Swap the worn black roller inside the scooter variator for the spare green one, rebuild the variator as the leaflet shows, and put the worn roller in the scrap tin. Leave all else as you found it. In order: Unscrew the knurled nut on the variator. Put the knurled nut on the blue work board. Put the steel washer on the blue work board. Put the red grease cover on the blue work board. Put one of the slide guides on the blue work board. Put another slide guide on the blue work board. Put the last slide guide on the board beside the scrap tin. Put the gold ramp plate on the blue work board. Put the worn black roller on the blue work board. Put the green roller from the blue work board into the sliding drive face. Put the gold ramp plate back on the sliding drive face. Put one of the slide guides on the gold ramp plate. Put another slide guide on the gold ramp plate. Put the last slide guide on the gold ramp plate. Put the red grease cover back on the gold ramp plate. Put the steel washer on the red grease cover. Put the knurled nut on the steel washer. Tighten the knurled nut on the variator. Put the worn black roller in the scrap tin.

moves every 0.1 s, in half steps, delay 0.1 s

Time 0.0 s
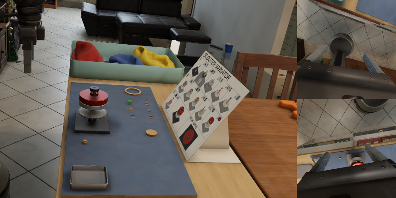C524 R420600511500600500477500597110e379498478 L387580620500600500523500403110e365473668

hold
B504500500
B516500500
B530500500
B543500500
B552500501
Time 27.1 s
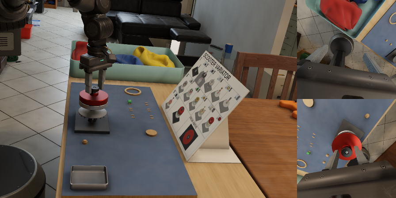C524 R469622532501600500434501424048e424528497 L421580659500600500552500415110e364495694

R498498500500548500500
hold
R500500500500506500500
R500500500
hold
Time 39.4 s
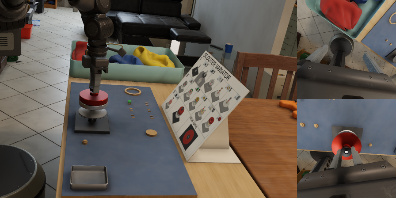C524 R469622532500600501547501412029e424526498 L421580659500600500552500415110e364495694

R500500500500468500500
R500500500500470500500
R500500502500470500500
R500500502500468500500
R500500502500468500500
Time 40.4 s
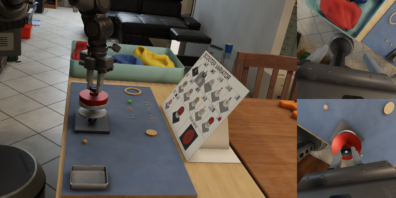C524 R469622531500600501588501452029e423525498 L421580659500600500552500415110e364495694

R500498502500468500500
R500498502500472498500
hold
hold
R500498500500498500500
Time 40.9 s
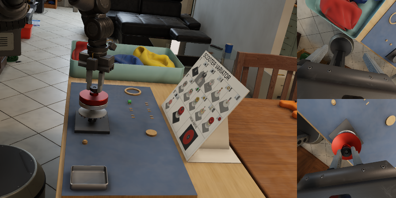C524 R469622531500600501596500472029e423525498 L421580659500600500552500415110e364495694

R500498500500474500500
R500498500500444498500
R500498502500426498500
R500498502500422498500
R500498502500422498500
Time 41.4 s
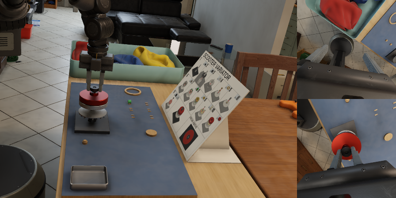C524 R469622531500600501599500514029e423524499 L421580659500600500552500415110e364495694

R500498502500426498500
R500498502500450498500
R500498500500478498500
hold
hold
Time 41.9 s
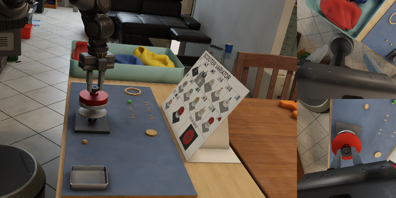C524 R469622531500600501583500556029e424523500 L421580659500600500552500415110e364495694

R500500500500500500500
R500498500
hold
hold
R500500500
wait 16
R500500500500500500516
hold
hold
hold
hold
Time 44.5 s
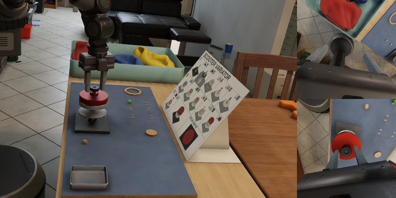C524 R469622531500600501583500556045e424523500 L421580659500600500552500415110e364495694

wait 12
R500500500500512500500
R498500500500536500500
R498498502500554500500
R498498502500562500500
R500500502500562500500
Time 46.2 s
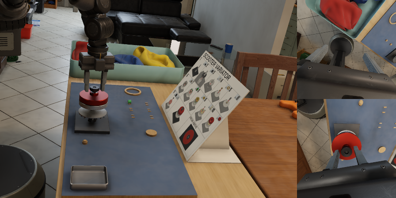C524 R469622531500600501594500535045e424524499 L421580659500600500552500415110e364495694

R500500502500562500500
R502500500500562500500
R500500500500562500500
R500500500500562500500
R500498500500562500500
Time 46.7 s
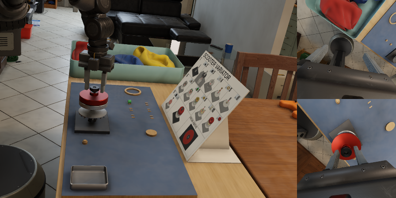C524 R469622532500600501597500477045e424525498 L421580659500600500552500415110e364495694

R500498500500562500500
R500500502500562502500
R500500502500560502500
R498500500500562500500
R498500500500562500500
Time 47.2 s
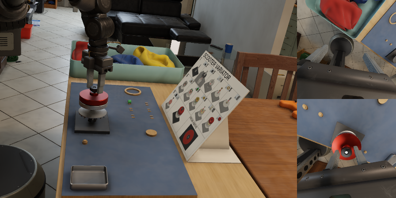C524 R470622532500600501569501428045e424527498 L421580659500600500552500415110e364495694

R498500500500560500500
R500500500500562500500
R500500500500562500500
R500500500500562500500
R498500500500560500500
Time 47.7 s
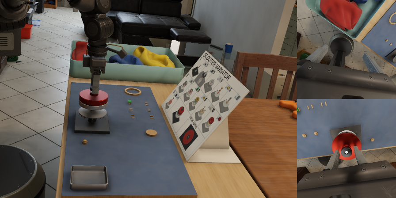C524 R469622532500600501518501402045e424528496 L421580659500600500552500415110e364495694

R498498500500560500500
R500498502500562500500
R500500502500562502500
R500500500500562502500
R500500500500562500500
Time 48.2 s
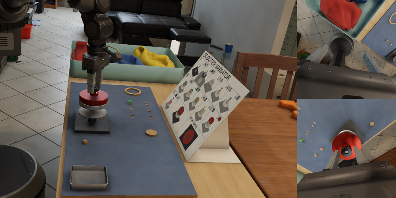C524 R469622532500600501461501408045e424529496 L421580659500600500552500415110e364495694

R500500500500562500500
R500500500500560500500
R500498502500548500500
R500498502500526500500
hold
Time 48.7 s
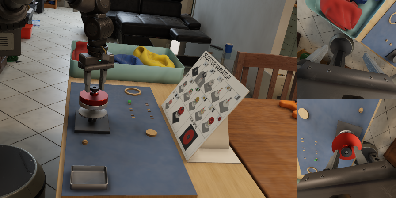C524 R469622532501600501419501442045e424531495 L421580659500600500552500415110e364495694

hold
R498500498
hold
hold
hold
R500500500500500500495
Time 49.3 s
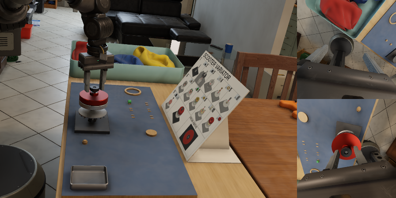C524 R469622532501600501417501444045e424531495 L421580659500600500552500415110e364495694

hold
R500500502500500500495
hold
R500500500500500500495
hold
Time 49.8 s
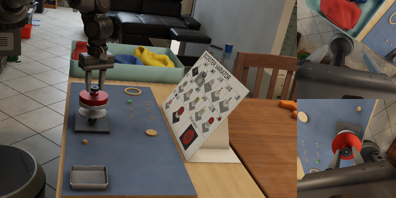C524 R469622532501600501417501444031e424531495 L421580659500600500552500415110e364495694

R500500500500500500495
hold
R498498500500500500495
hold
hold
hold
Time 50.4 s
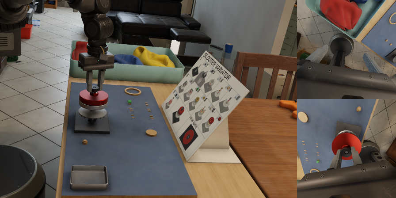C524 R469622532501600501417501444029e424531495 L421580659500600500552500415110e364495694

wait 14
R500498500500486500500
R500498500500454500500
R500498500500430500500
R500498500500422500500
R500498500500420498500
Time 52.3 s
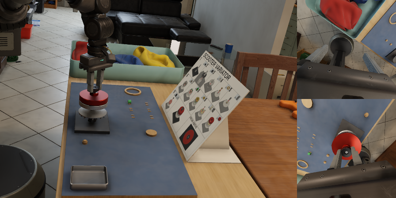C524 R469622532500600501443501418029e424530495 L421580659500600500552500415110e364495694

R500498500500420498500
R500498500500418498500
R500498500500420498500
R500498500500420498500
R500498500500420498500
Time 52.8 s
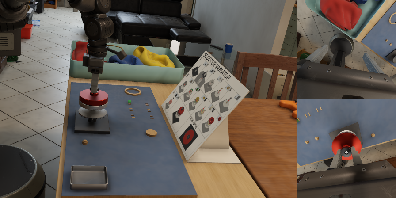C524 R469622532500600501514501401029e424529496 L421580659500600500552500415110e364495694

R500498500500420498500
R500498502500420498500
R500498502500420500500
R500498500500422500500
R500498500500422498500
